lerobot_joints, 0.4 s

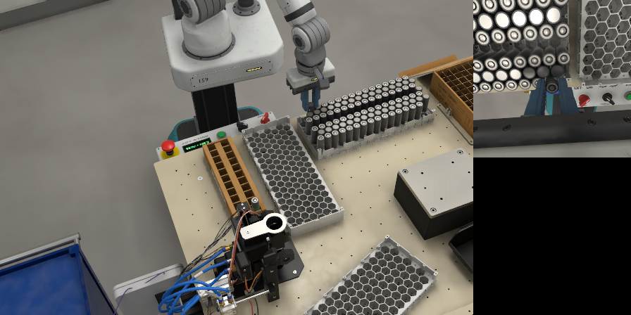R joints -27 20 119 0 41 19, 454 204 87, 0 0 -100, 14 -99 0, 17. Torso joints 430. Camera 1484 -107 1144, -65 6 -76, 21 97 -9
{"j1.pos": -27.4, "j2.pos": 20.0, "j3.pos": 118.8, "j4.pos": 0.0, "j5.pos": 41.3, "j6.pos": 19.3, "grip.pos": 15, "t1.pos": 430.0}

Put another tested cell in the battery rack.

{"j1.pos": -27.4, "j2.pos": 20.4, "j3.pos": 119.1, "j4.pos": 0.0, "j5.pos": 40.6, "j6.pos": 19.3, "grip.pos": 0, "t1.pos": 430.0}
